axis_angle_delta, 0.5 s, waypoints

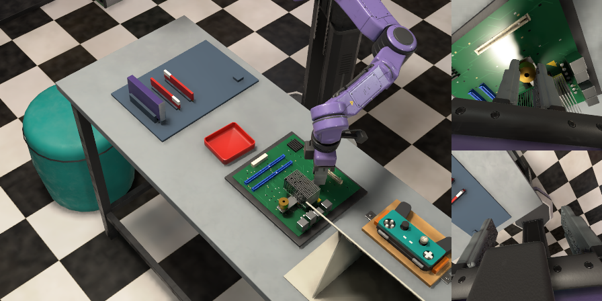R 544 -40 333, 0 0 -100, 0 -100 0, 94. L 245 718 68, 0 0 -100, 29 96 0, 23. Base. Camera 733 1596 1325, -17 -62 -76, -96 27 0

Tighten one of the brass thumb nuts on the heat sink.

right position: 0.0 0.0 0.0
left position: 0.0 -0.1 0.0; rotation: 0.00 0.00 -1.00 55.6; gripper: 1.7
base: 0.0 0.0 0.0
